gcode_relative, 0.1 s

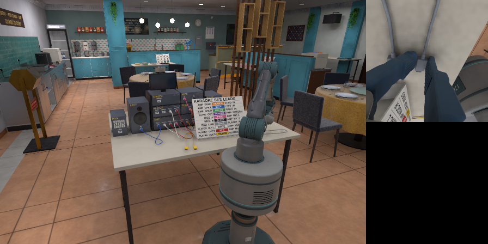R 409 -290 816, -20 28 -94, -96 11 24, 21. Base. Camera -1010 593 1511, 92 -18 -36, -19 -98 -1

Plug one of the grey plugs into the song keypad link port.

G91 G1 X0.8 Y-0.1 Z-0.1 A0.2 B-0.2 C0.0 S0.1
